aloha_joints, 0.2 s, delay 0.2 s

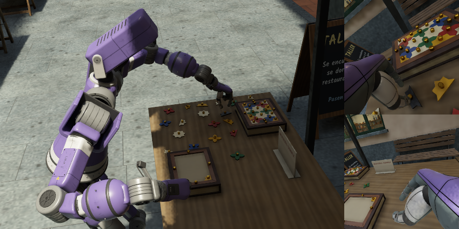R joints 162 125 -129 116 -70 70 -172, 335 -346 212, -5 71 -70, 100 6 0, 15, tips 15 26 124, 15 68 125, 6 44 74, -10 40 66. L joints 93 71 -94 87 52 -43 57, 538 450 56, 0 0 -100, -94 -35 0, 13, tips 15 -27 125, 15 -66 125, 7 -43 74, -10 -40 66. Torso joints 473. Base. Camera 438 -1413 1135, -8 85 -51, 100 4 -9
[1.621, 1.242, -1.648, 1.522, 0.906, -0.743, 0.999, 0.13, 0.015, -0.027, 0.125, 0.015, -0.066, 0.125, 0.007, -0.043, 0.074, -0.010, -0.040, 0.066, 2.834, 2.186, -2.245, 2.024, -1.218, 1.223, -2.998, 0.15, 0.015, 0.026, 0.124, 0.015, 0.068, 0.125, 0.006, 0.044, 0.074, -0.010, 0.040, 0.066, 0.473, 0.000, 0.000, 0.000]

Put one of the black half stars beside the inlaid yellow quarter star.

[1.610, 1.238, -1.649, 1.512, 0.894, -0.731, 1.008, 0.13, 0.015, -0.027, 0.125, 0.015, -0.067, 0.125, 0.007, -0.043, 0.073, -0.010, -0.041, 0.065, 2.834, 2.185, -2.245, 2.024, -1.217, 1.223, -2.998, 0.15, 0.015, 0.026, 0.124, 0.015, 0.068, 0.125, 0.006, 0.044, 0.074, -0.010, 0.040, 0.065, 0.473, 0.000, 0.000, 0.000]
